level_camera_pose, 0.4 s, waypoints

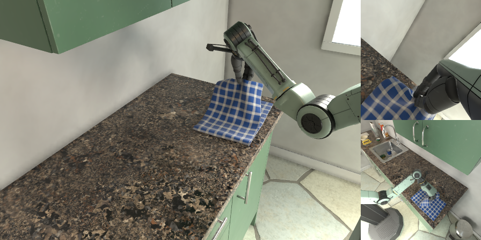R 217 516 1024, 5 99 10, 44 -11 89, 0, tips 18 48 149, 28 62 151, 3 62 151, -16 58 146. Camera 681, -2 57 82, 100 3 0
R554629506505599510544489589000t500500500i500500500m500500500r500500500

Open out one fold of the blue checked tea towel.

R553628505505599510545489589000t506535484i497478490m502489494r500501500
